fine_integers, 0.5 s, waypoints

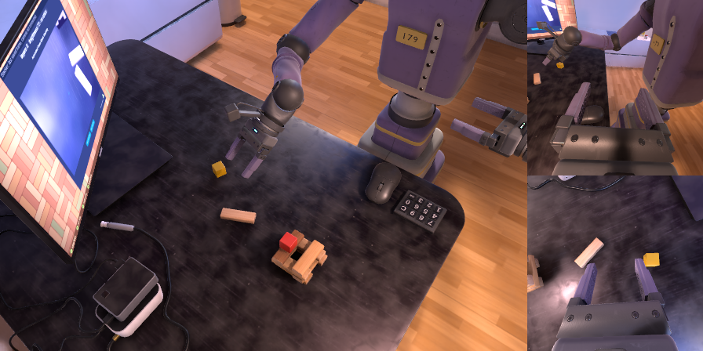R 490 -192 826, 71 -21 -67, -28 -96 0, 54. L 241 159 967, -12 -99 -7, -99 12 -1, 68. Camera 861 208 1459, -46 -42 -78, -62 78 -5
48999,-19153,82608,27449,-3953,12136,5414,24123,15942,96736,11634,-13202,10934,6800

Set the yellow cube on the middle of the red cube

47092,-25708,80414,26935,-5211,11890,5414,24109,15889,96745,11637,-13217,10935,6800
